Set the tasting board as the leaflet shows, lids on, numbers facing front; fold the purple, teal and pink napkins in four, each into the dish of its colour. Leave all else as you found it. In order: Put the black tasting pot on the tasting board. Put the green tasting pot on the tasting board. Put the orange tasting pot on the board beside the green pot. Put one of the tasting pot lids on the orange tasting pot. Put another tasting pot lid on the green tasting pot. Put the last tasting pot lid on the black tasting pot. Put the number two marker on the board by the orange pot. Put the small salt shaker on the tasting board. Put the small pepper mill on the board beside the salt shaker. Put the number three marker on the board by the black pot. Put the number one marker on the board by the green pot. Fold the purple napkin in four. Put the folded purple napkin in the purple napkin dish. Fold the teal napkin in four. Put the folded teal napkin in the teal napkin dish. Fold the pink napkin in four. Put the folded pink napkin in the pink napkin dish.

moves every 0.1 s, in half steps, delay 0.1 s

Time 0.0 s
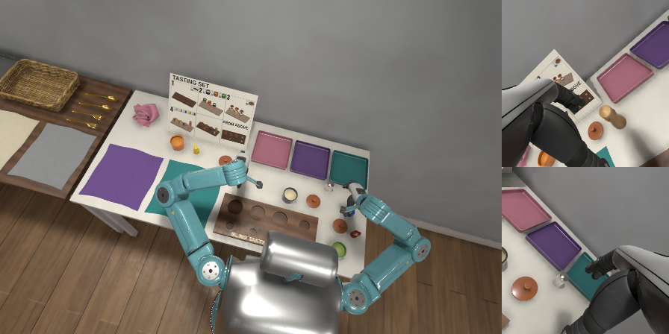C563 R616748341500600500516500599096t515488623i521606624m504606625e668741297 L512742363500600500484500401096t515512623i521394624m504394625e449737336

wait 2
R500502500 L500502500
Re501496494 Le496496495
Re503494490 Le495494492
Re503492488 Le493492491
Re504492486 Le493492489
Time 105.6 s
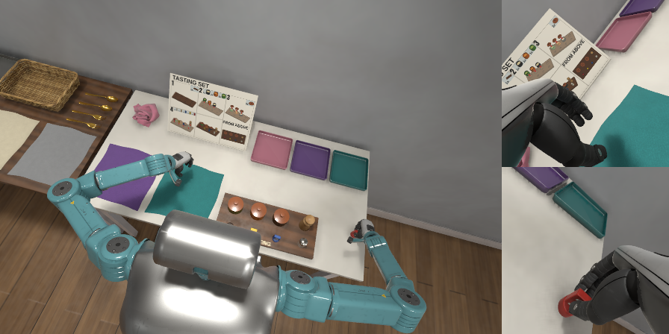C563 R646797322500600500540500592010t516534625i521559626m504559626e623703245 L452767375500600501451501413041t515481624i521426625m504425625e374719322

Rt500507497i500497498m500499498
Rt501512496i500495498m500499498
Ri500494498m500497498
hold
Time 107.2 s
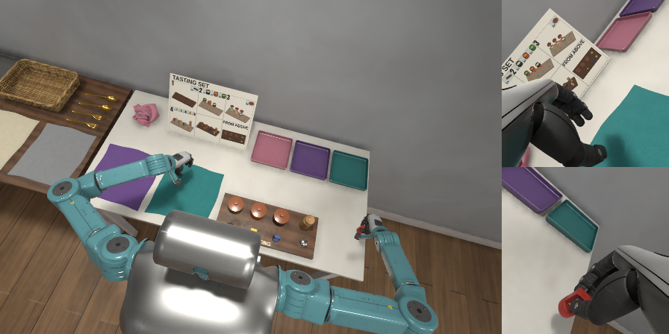C563 R644775321500600500536500593008t515536624i522558625m504558625e621693237 L452767375500600501451501413041t515481624i521426625m504425625e374719322

R476442490500482500500e488476472
R482460494499486502500
R489476496499492502500
R495488497500496500500
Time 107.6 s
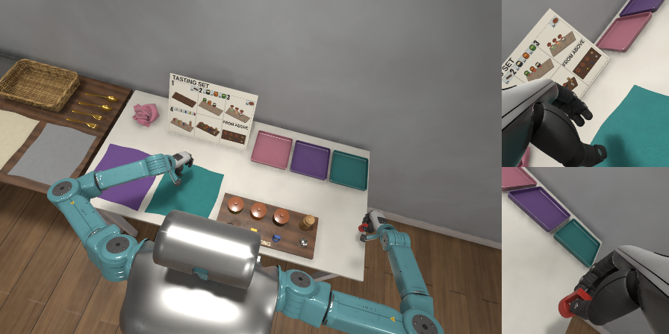C563 R639762319500600500525500597008t515536624i522558625m504558625e619687231 L452767375500600501451501413041t515481624i521426625m504425625e374719322

hold
hold
hold
B500501500
B499507500
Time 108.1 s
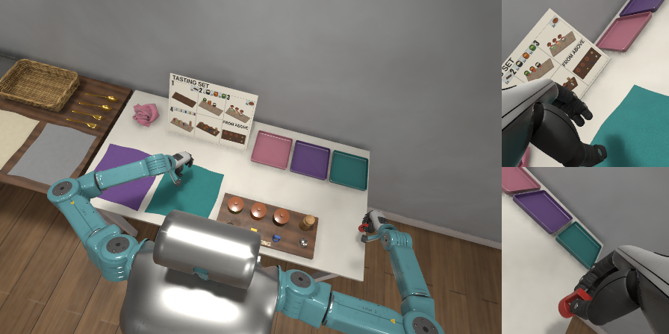C563 R638761319500600500523500597008t515536624i522558625m504558625e618687230 L452767375500600501451501413041t515481624i521426625m504425625e374719322

B498515500
B498524500
B497531500
B496538500
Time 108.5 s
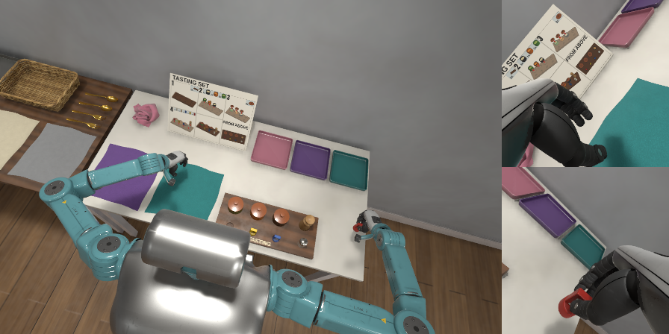C563 R633761319500600500523500597008t515536624i522558625m504558625e612687230 L447767375500600501451500413041t515481624i521426625m504425625e368719322

Rt501509498i499493498 B496545500
B495551500
B495556499
B494560499
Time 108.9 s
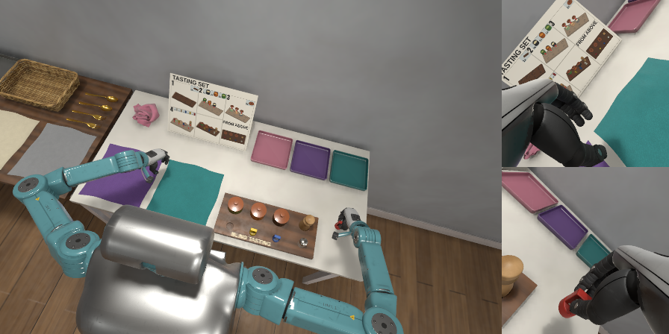C563 R610761321500600500523500597008t515535624i521558625m504558625e593687232 L424767377500600501451500413041t515481624i521426625m504425625e349719324

B494563500
B493566500
B493569500
B493570500
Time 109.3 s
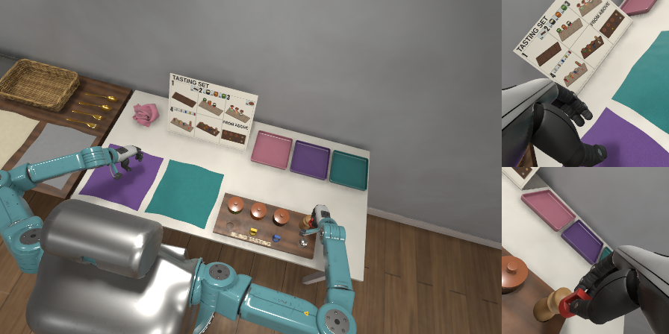C563 R582761323500600500523500597008t515535625i521558625m504558625e565687234 L396767379500600501451500413041t515481624i521426625m504425625e321719326

B494569500
B494568499
B493567499
B493564500
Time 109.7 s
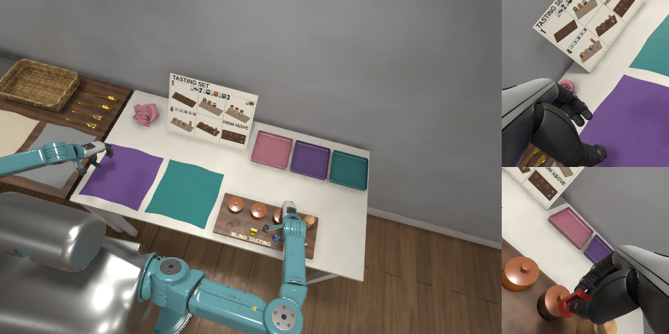C563 R551761325500600500523500597008t515535625i521558625m504558625e534687236 L365767382500600501451500413041t515481624i521426625m504425625e290719328

B494560500
B495556500
B495551500
B496544500
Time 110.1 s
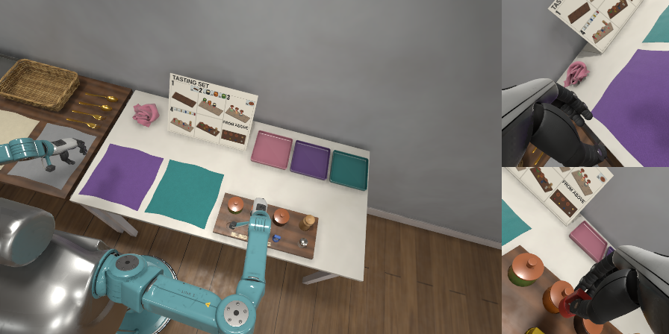C563 R525761327500600500523500597008t515535625i521558625m504558625e507687238 L339767383500600501451501413041t515481624i521426625m504425625e263719330

B496538500
B497531500
B498524500
B499516499
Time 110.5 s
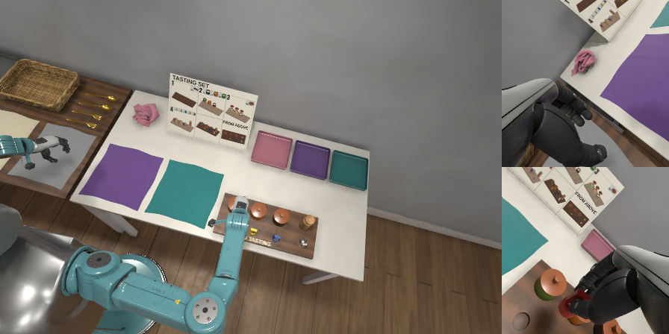C563 R509761328500600500523500597008t515535625i521558625m504558625e490687239 L323767385500600501451501413041t515481624i521426625m504425625e246719331

Rt502510496m501497499 B499508500
hold
hold
hold
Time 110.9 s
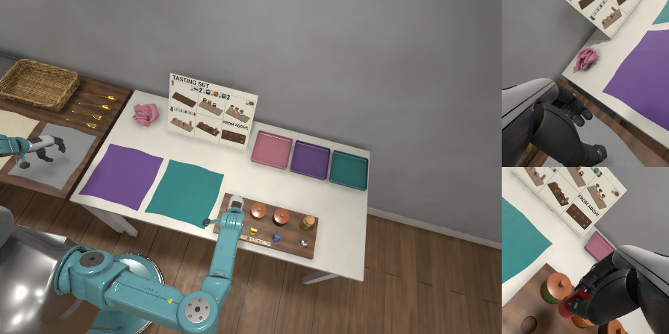C563 R506761328500600500523500597008t516536624i521558625m504558625e485687239 L320767385500600501451501413041t515481624i521426625m504425625e241719332

hold
R498500499
R497508498
R496518495
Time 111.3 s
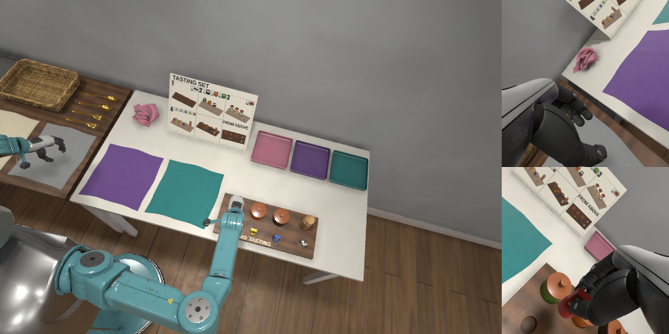C563 R506761328500600500523500597008t516536624i521558625m504558625e486687239 L320767385500600501451501413041t515481624i521426625m504425625e241719332

R491536492
R487552487
R486562489
R491562492
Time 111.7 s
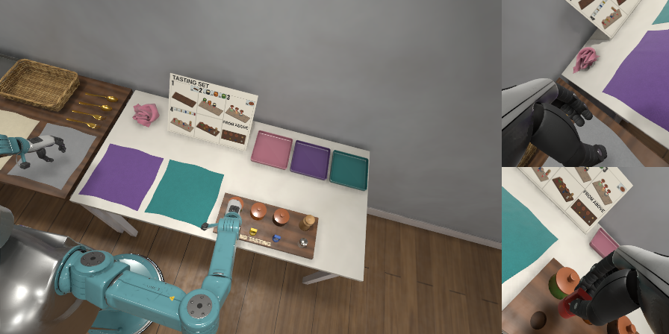C563 R504770326500600500523500597008t516536624i521558625m504558625e486687240 L320767385500600501451501413041t515481624i521426625m504425625e241719332

R494560494
R497556498
R498554499
R501552498
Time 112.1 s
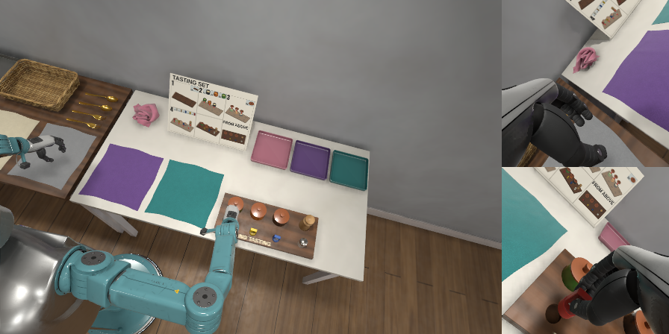C563 R502782325500600500523500597008t516536624i521558625m504558625e488691244 L320767385500600501451501413041t515481624i521426625m504425625e241719332

R500542500
R500526500
R502512501
Rt500509497i499493497
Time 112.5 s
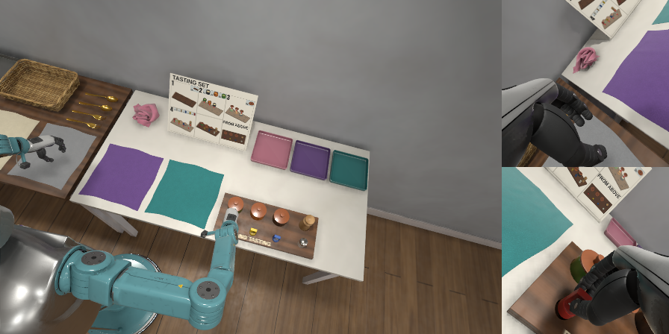C563 R502790325500600500523500597008t516536624i521558625m504558625e489695247 L320767385500600501451501413041t515481624i521426625m504425625e241719332

R500500500
hold
hold
R501500503
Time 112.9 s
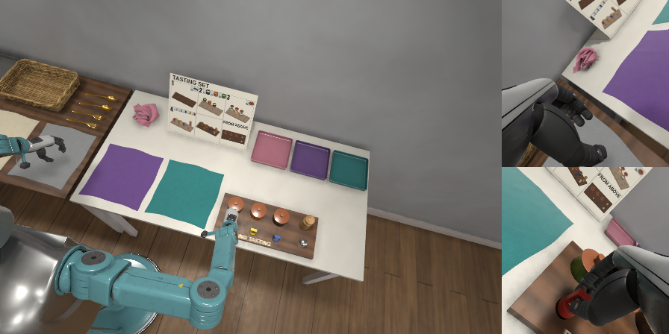C563 R502790325500600500523500597008t515535624i520558625m504558625e489696247 L320767385500600501451501413041t515481624i521426625m504425625e241719332

R501502505
R501504503
R500506500
R500508500
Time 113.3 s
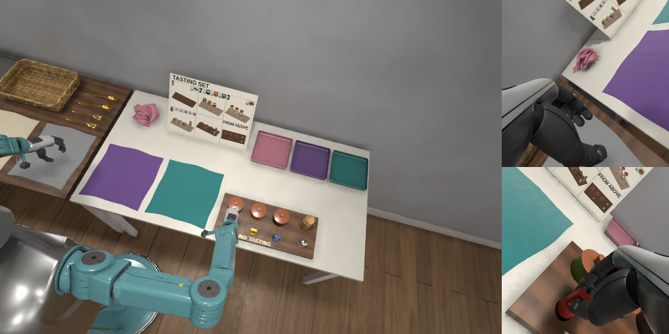C563 R503791326500600500523500597008t515535624i520558625m504558625e489696248 L320767385500600501451500413041t515481624i521426625m504425625e241719332

R500510500
R502510501
R500508500
R500508500
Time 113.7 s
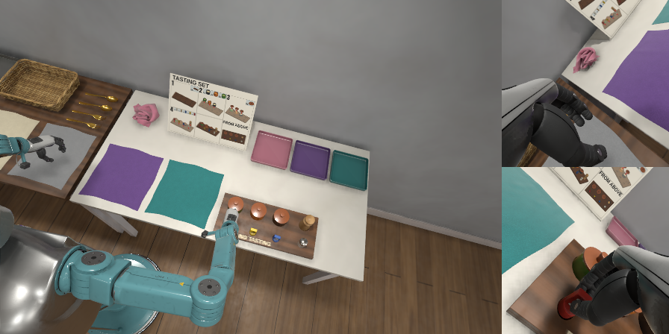C563 R503793326500600500524500597008t515535624i520558625m504558625e489697249 L320767385500600501451501413041t515481624i521426625m504425625e241719332

R500506500
hold
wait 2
Rt501505499i500497499m500499500
Rt500499500i500499500m500499500
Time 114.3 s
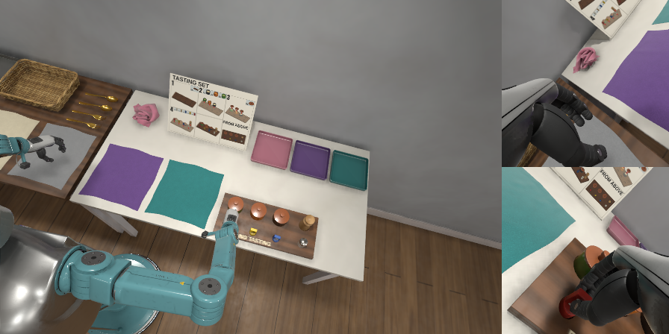C563 R503794326500600500523500597008t515535624i520558625m504558625e489698249 L320767385500600501451501413041t515481624i521426625m504425625e241719332

Ri500501500m500501500
Rt500499500i500502500m500502500
Rt500499500i500503500m500503500
Rt500497500i500503500m500503500
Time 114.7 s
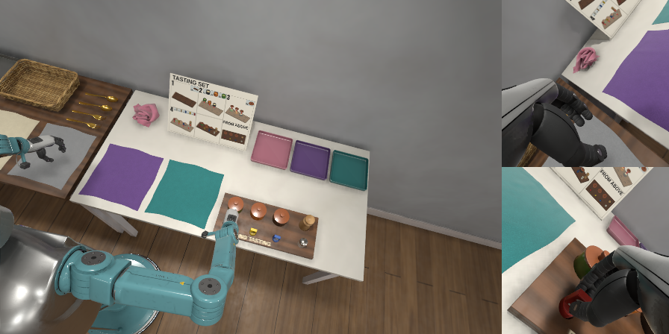C563 R503794326500600500523500597011t515533624i520559625m504559625e489698249 L320767385500600501451501413041t515481624i521426625m504425625e241719332

Rt500492500i500507500m500508500
Ri500507500
hold
hold
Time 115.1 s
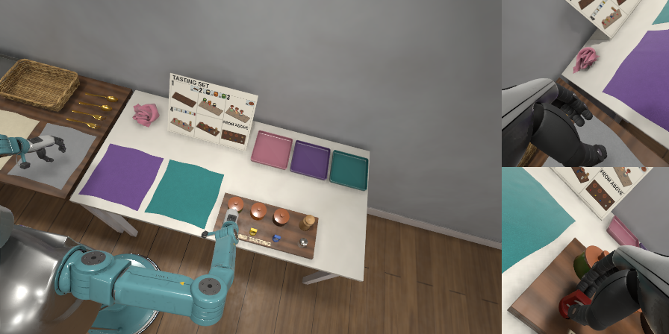C563 R503794326500600500523500597024t515528624i520566625m504566625e489698249 L320767385500600501451501413041t515481624i521426625m504425625e241719332

Ri501501500
hold
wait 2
R499492502 L502500501
R497478501 L502500504
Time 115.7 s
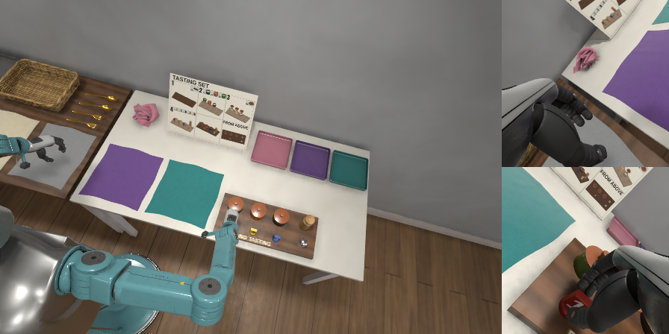C563 R503793326500600500523500597028t515525624i521568625m504568626e489698249 L320767385500600501451501413041t515481624i521426625m504425625e241719332

R497458501 L503500506
R495440501m500501500 L505500508
R477430515 L513502513500498500500
R457434533t500499500i500501500 L521506519
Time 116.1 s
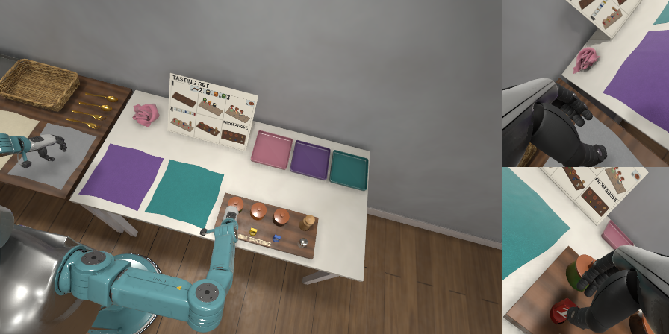C563 R502783326501600500524500597028t515525624i521568625m504568626e488694246 L321767386500600500451500413041t515481624i521426625m504425625e242719333

R437460551 L525510524500496500500
R423488564t500498500m500501499 L527512525500494500500
R417502569i500501500 L528512523500492500500
R415502568i500501500m500501500 L528512523500492500500
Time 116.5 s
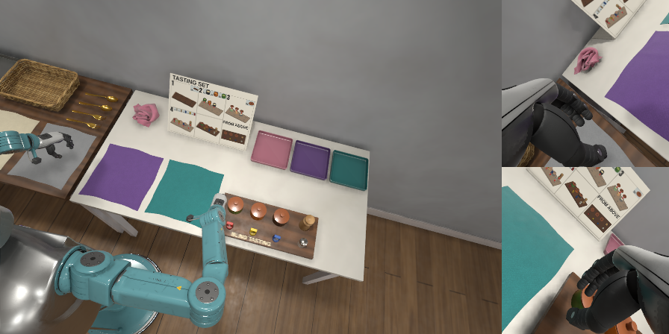C563 R488777337500600500523500597030t515524624i521569625m504569625e489695248 L326769391500600500454500411041t515481624i521426625m504425625e248722337

R416504567500502500500 L528512523500492500500
R415504568t500499500i500501500m500501500 L528512523502494501500
R415504568m500501500 L527512525502494501500
R416504567t500498500i500502500m500502500e491546583 L527512525501494498500
